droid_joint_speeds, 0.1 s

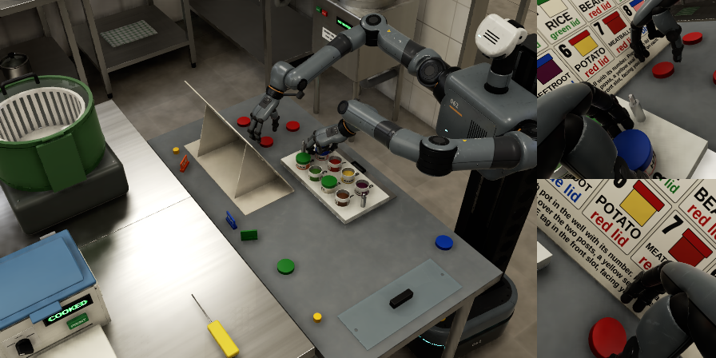R joints 43 97 -54 99 100 -39 -3, 586 -470 48, 0 0 -100, 96 26 0, 66, tips 16 6 124, 27 88 125, 6 88 125, -13 40 67. L joints 100 11 -83 79 -118 55 -94, 459 -289 63, -5 -27 -96, -94 33 -5, 51, tips 17 -12 123, 26 -79 124, 6 -79 124, -14 -43 56. Torso joints 582. Base. Camera 1240 1019 1349, -29 -67 -68, -90 43 -3

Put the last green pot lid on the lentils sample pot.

[0.00, 0.00, 0.00, 0.00, 0.00, 0.00, 0.00, 0.31, 0.000, 0.000, 0.000, 0.000, 0.000, 0.000, 0.000, 0.000, 0.000, 0.000, 0.000, 0.000, 0.00, 0.00, 0.00, 0.00, 0.00, 0.00, 0.00, 0.41, 0.000, 0.000, 0.000, 0.000, 0.000, 0.000, 0.000, 0.000, 0.000, 0.000, 0.000, 0.000, 0.000, 0.000, 0.000, 0.00]
